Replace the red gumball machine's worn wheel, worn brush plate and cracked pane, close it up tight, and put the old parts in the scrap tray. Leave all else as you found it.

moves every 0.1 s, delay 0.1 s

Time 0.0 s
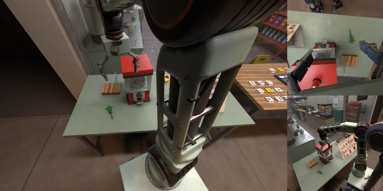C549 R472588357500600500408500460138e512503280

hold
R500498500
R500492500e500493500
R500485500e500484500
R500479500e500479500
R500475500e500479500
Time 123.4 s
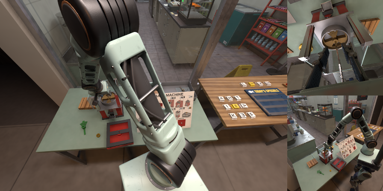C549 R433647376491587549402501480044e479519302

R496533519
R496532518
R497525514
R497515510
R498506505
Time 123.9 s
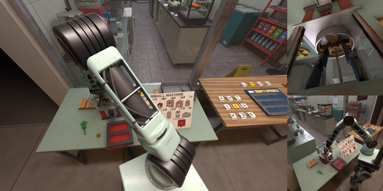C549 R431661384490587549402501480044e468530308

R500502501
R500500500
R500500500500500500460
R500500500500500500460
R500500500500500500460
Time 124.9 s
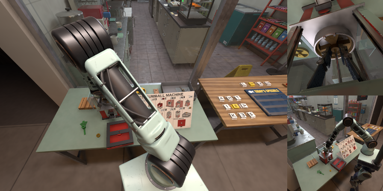C549 R431662384490587549402501479025e468530308

R499489500
R499477500
R501465501
R501458502
R500454500e536479498
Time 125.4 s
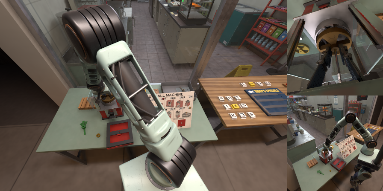C549 R431648384490587549402501479025e479522308

R500452500
R499452500
R499451501
R499452501
R499454501
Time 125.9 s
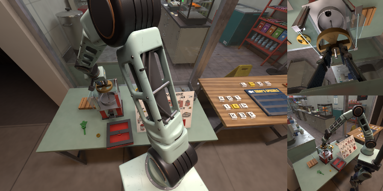C549 R431622385490587549402501480025e493513302

R499458500
R500464500
R500480501
R500494501
hold
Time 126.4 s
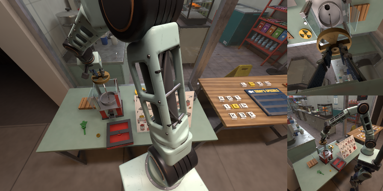C549 R431607385490587549402501479025e498510298

hold
R514495505500499500500
R528492512500498500500
R540493517500497501500
R546497520500496500500
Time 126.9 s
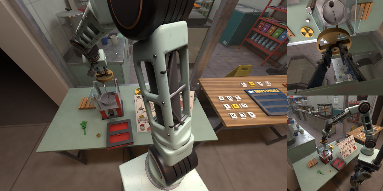C549 R441605389489587549403500477025e504508296

R548503520499496500500
R548509521499497499500
R546515521500497499500
R542520520500497500500
R541523519500497500500
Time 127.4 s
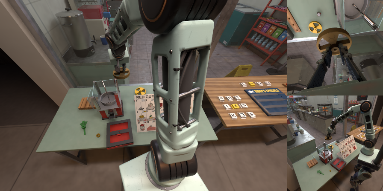C549 R466611400485587547405500470025e513508299

R543526520500496499500
R543527518500496499500e524509522
R543527516500497500500e528510522
R543527516501497500500e528512521
R542527516501497500500e529515521
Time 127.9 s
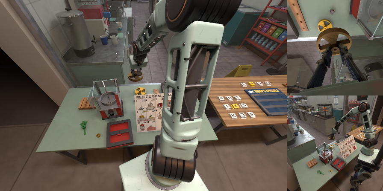C549 R489626410483587546407501464025e525513311

R542528517500497500500e532518521
R542528517500496500500e534520522
R542528517500496500500e536522520
R540527516500497500500e535524517
R542529516501497500500e536527516
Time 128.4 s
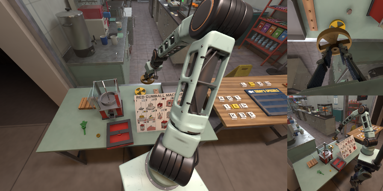C549 R512641419480587544410501457025e544525322

R542529516501497500500e536529514
R542529515500497500500e536532512
R542529515500497500500e535535511
R542529515501496500500e534536508
R542529514501496500500e532537506
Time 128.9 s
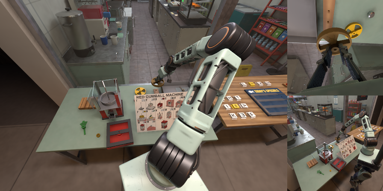C549 R534657427476587543413500451025e564543328

R542529514501497500500
R542529515501497500500
R542530515501497500500
R540529514501497500500
R533524512501498499500
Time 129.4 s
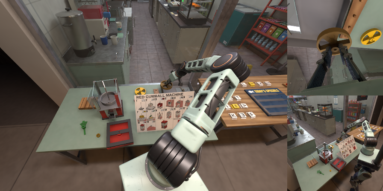C549 R557673435473587542416500445025e578567331

R522515509501499499500
R511507504
R504502501
R501499500500500500500
hold
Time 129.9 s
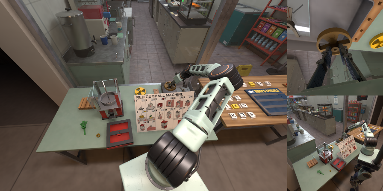C549 R563677437473587542417501444025e579573332

R500500500
R500502499
R502510494
R504521488
R503531488
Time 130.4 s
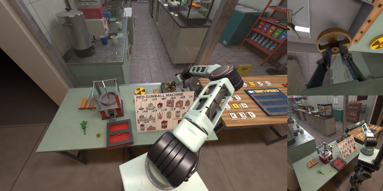C549 R564682435473587542417501444025e581575331

R502535493
R501530498
R500521500
R500510500
hold
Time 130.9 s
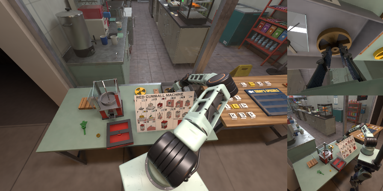C549 R565696433473587542417501444025e581585332

hold
hold
R500500500500499500519
hold
hold
hold
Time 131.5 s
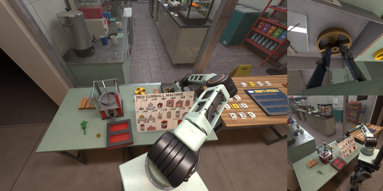C549 R565696433472587542418501443039e581585332

hold
hold
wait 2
R503489495
R504478490
R495469488
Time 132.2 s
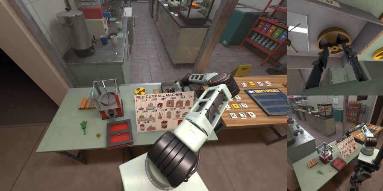C549 R566691431473587542417501444044e583580330

R479468489500498501500
R463472493
R452480496499497500500
R445489499499496500500
R446497501499497500500
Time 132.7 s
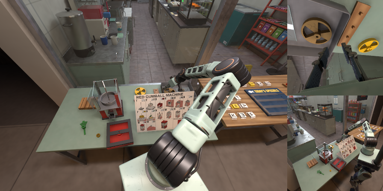C549 R546678428471587540420501440044e576564331

R446502503500497501500
R446504505500497500500
R446506505500497500500
R445506505500497500500
R449507504500498500500
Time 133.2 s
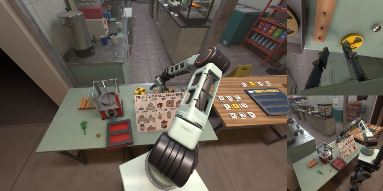C549 R516681430468587539423501436044e560561342

R453507505500498500500
R460506505500498500500
R470505503500498500500
R484502501
hold
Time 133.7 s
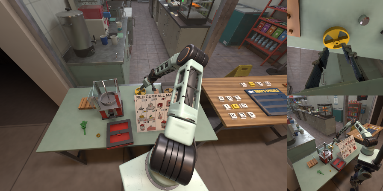C549 R497684432467587537425501434044e547562348

hold
R500500500
R499502500
R495510503
R491519507
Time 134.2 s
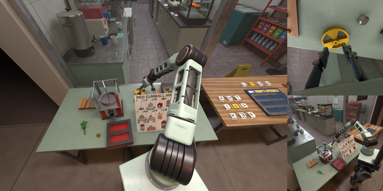C549 R496685432467587538425501433044e546564349

R489526509
R489526510
R492519508
R495512505
R498506502
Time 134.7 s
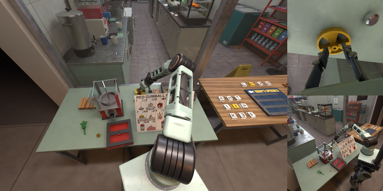C549 R491696437467587537425500433044e541575353

R499502501
hold
R500500500500500500460
R500500500500500500460
R500500500500500500460
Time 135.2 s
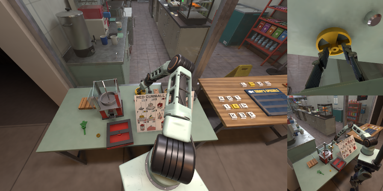C549 R491697437467587537425500433035e541575353

R500500500500500500465
hold
hold
hold
hold
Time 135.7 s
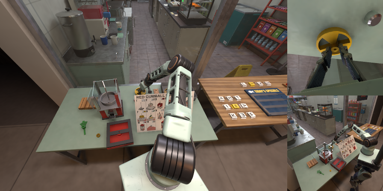C549 R491697437467587538425501433025e540575353

R500488500
R500477500
R500469501
R500471499
R501481500
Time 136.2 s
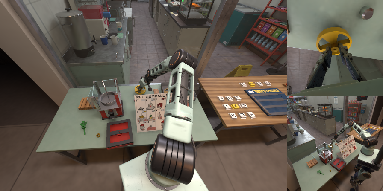C549 R491686437467587538425501434025e541566351

R500493500
hold
hold
R496486494500502500500
R492472487500503500500
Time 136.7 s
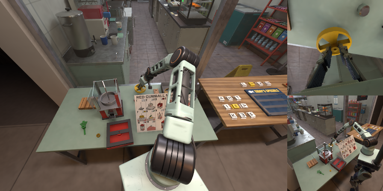C549 R490682436467587538425500434025e540563350

R489461483500504500500
R486456481499505500500
R484453480499506499500
R483454478498506499500
R482453477499506500500
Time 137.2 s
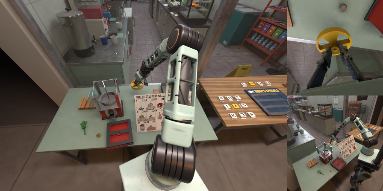C549 R483659426472587541418501442025e530538339

R481453477499506500500
R482454479499506500500
R481453480499506500500e482469466
R480454479499506500500
R477456478499506500500
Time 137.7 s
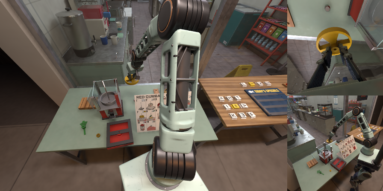C549 R473633414477587543412500452025e519519320

R476458478499506499500
R475459479500506499500
R471461478500506500500
R468464478500506500500
R465469478500506500500
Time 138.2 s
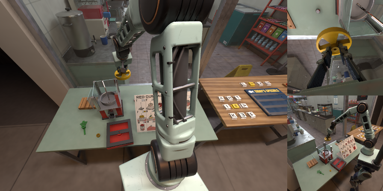C549 R459612402482587545407500463025e509510302

R462472476500507500500
R459476475501507500500
R458483475501507500500
R461496476500507501500
R469508479500506501500
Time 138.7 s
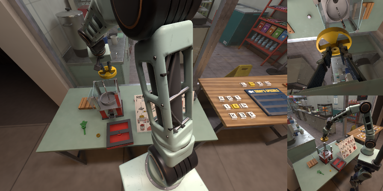C549 R439601390488587548404501474025e502508295

R478516485501504501500
R488517491
R495512496500501500500
hold
hold
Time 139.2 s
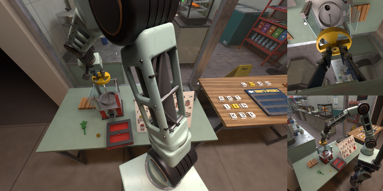C549 R431608384490587549402500479025e496510295

hold
R500504500
R500508500
R499509500
R500508500
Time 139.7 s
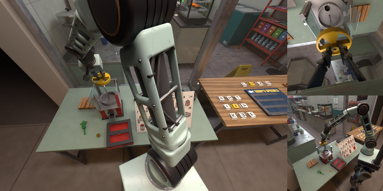C549 R431611384490587549402500479025e495510296

R500509500
R500508500
R500506499
hold
hold
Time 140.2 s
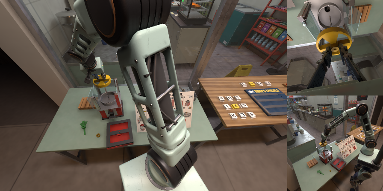C549 R431614384490586549402500479025e494511297

hold
R499516499
R499532499
R498542499e484511515
R498543498
R498546499
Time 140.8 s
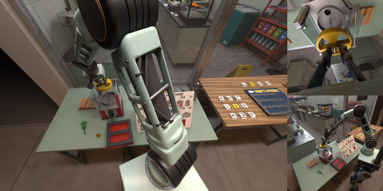C549 R431628384490586549402501480025e487515302

R498547499
R499547499
R499544499500500500500
R499540499
R499535498
